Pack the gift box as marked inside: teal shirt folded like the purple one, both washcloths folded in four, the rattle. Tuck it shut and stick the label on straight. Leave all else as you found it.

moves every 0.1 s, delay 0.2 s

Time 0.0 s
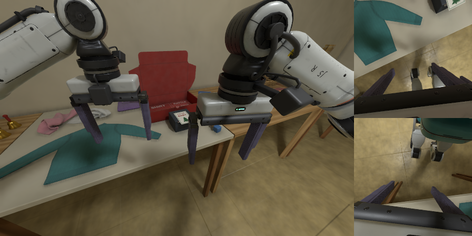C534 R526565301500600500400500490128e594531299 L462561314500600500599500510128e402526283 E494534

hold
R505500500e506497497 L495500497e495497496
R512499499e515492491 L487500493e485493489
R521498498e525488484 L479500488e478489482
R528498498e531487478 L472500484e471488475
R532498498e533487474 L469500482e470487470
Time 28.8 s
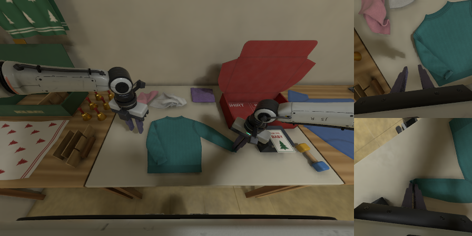C550 R573637317500600501422499562006e622533274 L450615332493600503597507477036e395527289 E500550

L481500524500488496500
L484500519500491498500
L488500513500494499500
L495500507500497499500
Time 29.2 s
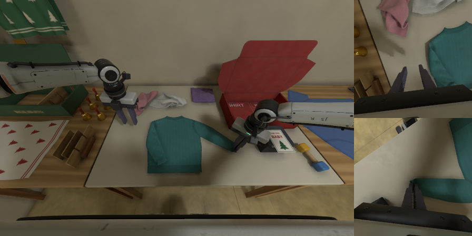C550 R573637317500600501422500562006e622533274 L441616342499600501600501495041e393530288 E500550

L498500503500499500503
hold
hold
L501500500500500500495
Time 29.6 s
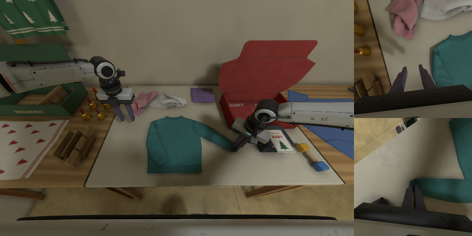C550 R573637317500600501422500562006e622533274 L439616345500600500600500499043e393530288 E500550

hold
hold
hold
R498496500499497499500
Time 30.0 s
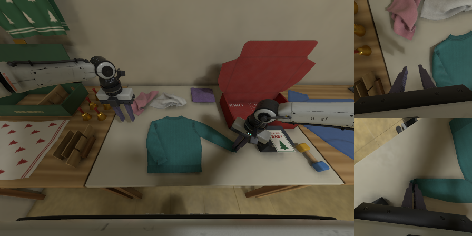C550 R573637317500600501422500562006e622533274 L439615345500600500600500499039e393530288 E500550

R495491499498493498500
R491485499498489497500
R489480498497487497500
R488478497497486496500
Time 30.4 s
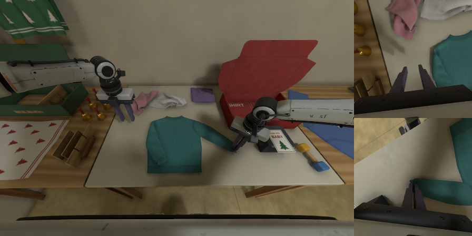C550 R570633317503600499416503554006e621532275 L439615345500600500600500499039e393530288 E500550

R487479497498485495500
R485480496498485496500
R484481496498486496500
R483482495499486496500
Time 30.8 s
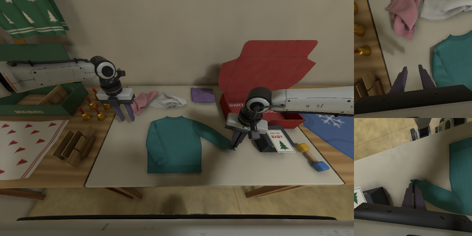C550 R565624315510599497407510534006e616527280 L439615345500600500600500499039e393530288 E500550

R481482496499485496500
R480484495499485497500e482487513
R480486495499485497500
R479489495499485497500
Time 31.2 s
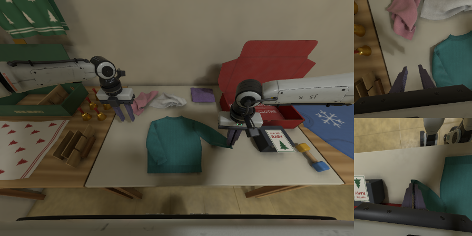C550 R556616313516599498402516513005e609522285 L439616345500600500600500499039e393530288 E500550

R477492495500485498500
R476494495500485499500
R476495494500485499500
R476498494500485500500
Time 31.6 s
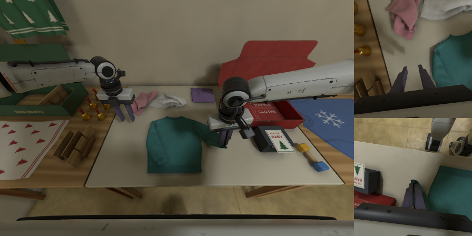C550 R547612311519598502402520490005e601519291 L439616345499600500600501499039e393530288 E500550

R475500495500485501500
R476503495500485501500
R477504495499485501500
R477506495499485502500
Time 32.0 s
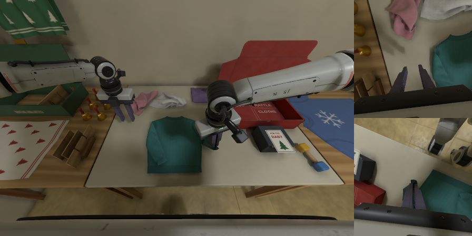C550 R536612309518598507407520468005e593519295 L439616345499600500600501499039e393530288 E500550

R478508495499485503500
R479511495499485503500e486505506
R480513495499485503500e486506506
R481515496498485503500e490508505
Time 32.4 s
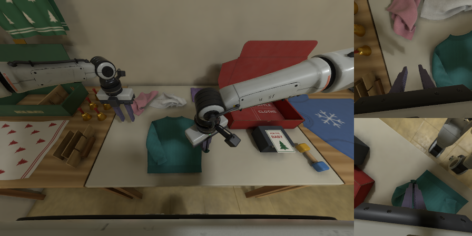C550 R526616306514599509417516447005e587521298 L439616345499600500600501499039e393530288 E500550

R482516496497486504500
R483517495497486504495
R484518495497485504500
R485519496497485503500
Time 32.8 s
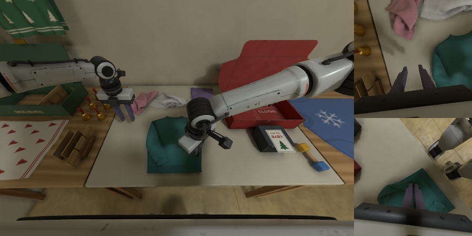C550 R518622304507600507430510429005e583525300 L439615345500600500600500499039e393530288 E500550

R486519497497486503500
R489519498496487503500
R492518499496488503500
R493514499498491502500
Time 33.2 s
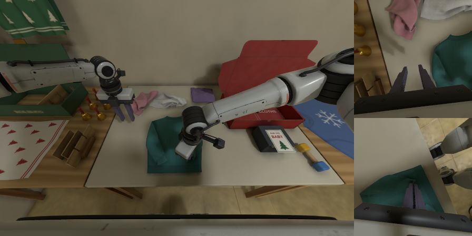C550 R512631303502600502447503416004e580532302 L439615345500600500600500499039e393530288 E500550

R495509499499494501500
R497505500499497501500
hold
hold
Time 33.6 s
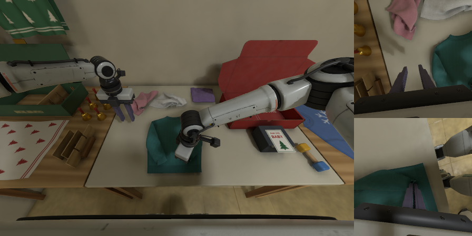C550 R510635303499600500455499411004e578535302 L439615345500600500600500499039e393530288 E500550

hold
R500500500500500500514
R500500500500500500509
hold
hold
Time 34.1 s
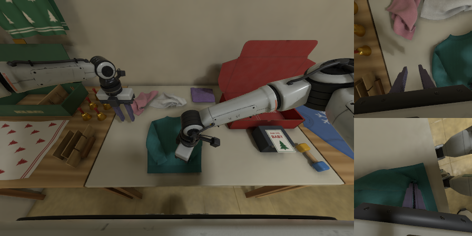C550 R510635303499600500455499411010e578535302 L439615345500600500600500499039e393530288 E500550

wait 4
R500500498500499499500
R499499496500499499504
R497499494
R496500493500500500508
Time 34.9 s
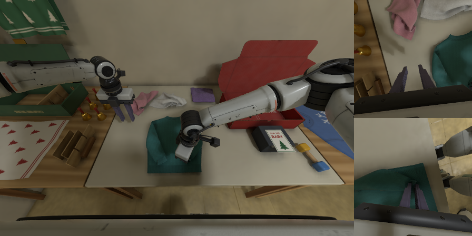C550 R510635302500600500456500410013e578535302 L439615345500600500600500499039e393530288 E500550

R496501492
R496501492500500500511
R496500493
R497500493
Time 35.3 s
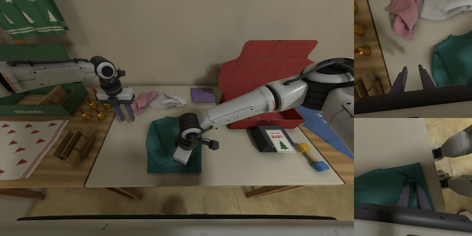C550 R508635299500600500456500410024e576536303 L439615345500600500600500499039e393530288 E500550

R496500492
R496500492
R496500492
R496500493500500500504
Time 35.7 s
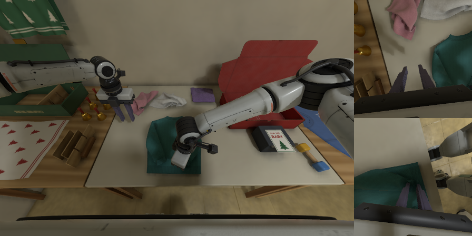C550 R507635296500600500456500410024e574536303 L439615345500600500600500499039e393530288 E500550

R496500493
R497500492
R497501493500500500497
R498501494
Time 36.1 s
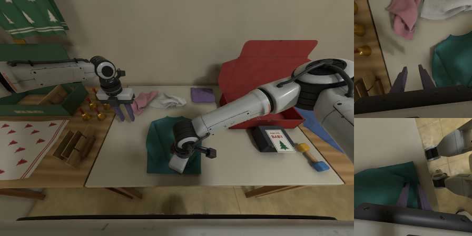C550 R505635293500600500456500410028e572536303 L439615345500600500600500499039e393530288 E500550

R498500495
R499500497
R499500498
hold
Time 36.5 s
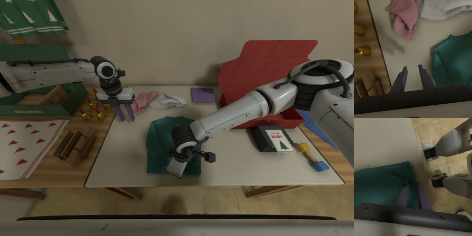C550 R504635290500600500456500410025e571537303 L439615345500600500600500499039e393530288 E500550

R500500500
R500500501500500500504
hold
R500500500
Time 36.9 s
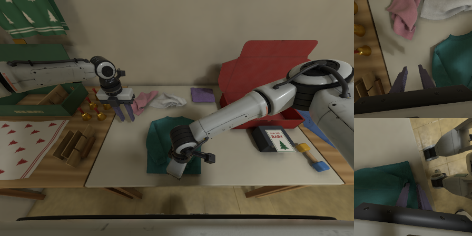C550 R504635290500600500456500410025e571537304 L439615345500600500600500499039e393530288 E500550

hold
R500500500500500500497
hold
R500498500
R500490500500501500500
R500481500500503500506
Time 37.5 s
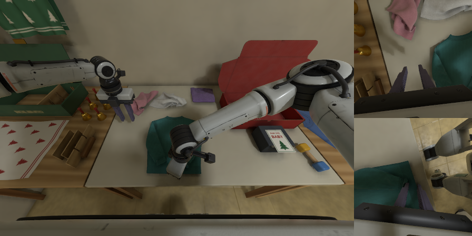C550 R504635290500600500456500410028e571536304 L439615345500600500600500499039e393530288 E500550

R501476501500505500500
R502475502500508500507
R507478507500512500500
R511483512500514500500
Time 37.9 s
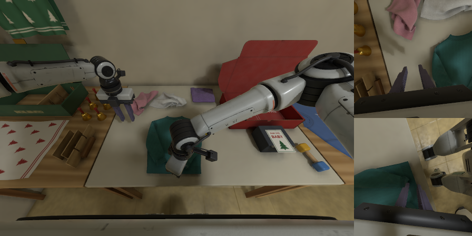C550 R504627290500600500451500413033e573531303 L439615345500600500600500499039e393530288 E500550

R516486518500514500500
R520487523500515500500
R523488527499515500505e526489491
R525490528499515500503
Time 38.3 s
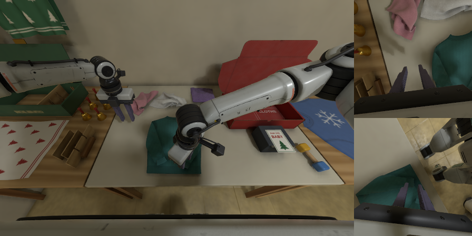C550 R510619296500600500434500425033e583527301 L439615345500600500600500499039e393530288 E500550

R525493528500515500500
R524496527500514499500
R524498528500514499500
R523499528501514500500
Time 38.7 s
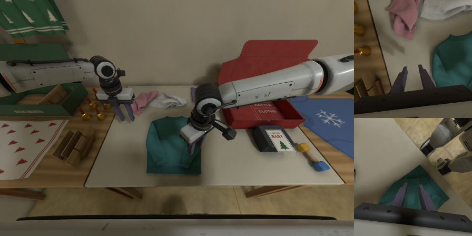C550 R521615309499600499418499443036e592524297 L439615345500600500600500499039e393530288 E500550

R522500527501514500500
R521501526500515500500
R521501527500515500500
R521501528500514499505
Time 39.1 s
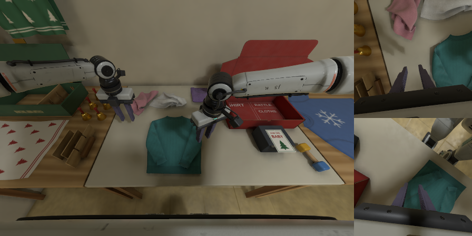C550 R531615321499600500408499461036e598526294 L439615345500600500600500499039e393530288 E500550

R521501529500514499500
R522501529501514500500
R521500528501513500500e502500499
R519500526500512500500e498498501
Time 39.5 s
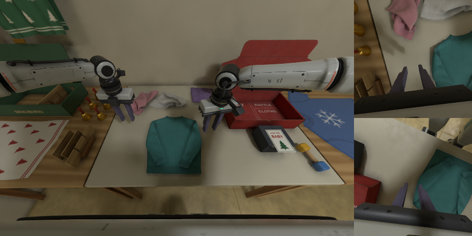C550 R540615333500600499402499483036e600527293 L439615345500600500600500499039e393530288 E500550

R515499521500509500500e498499501
R511499514501506499500e500501500
R506499507501503499500
hold
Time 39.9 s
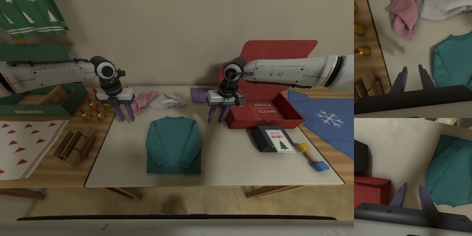C550 R548615343499600499400499499041e600527293 L439615345500600500600500499039e393530288 E500550

R500501501500500500503
hold
hold
hold
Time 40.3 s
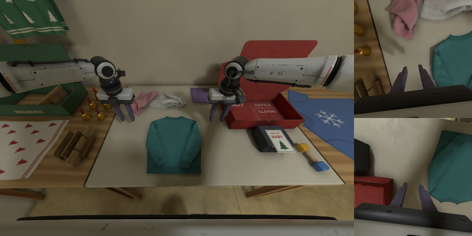C550 R549615344500600500400500501041e600528293 L439616345500600500600500499039e393530288 E500550

R500499499500500500495
hold
R500500500
R500500500500500500505
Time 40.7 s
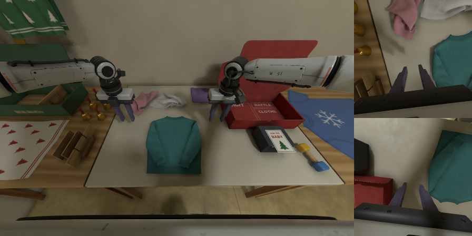C550 R549615344500600500400500501044e600528293 L439616345500600500600500499039e393530288 E500550

hold
R499500500 L501500499500500500503
R499500502 L506500492
R498501503 L513500484
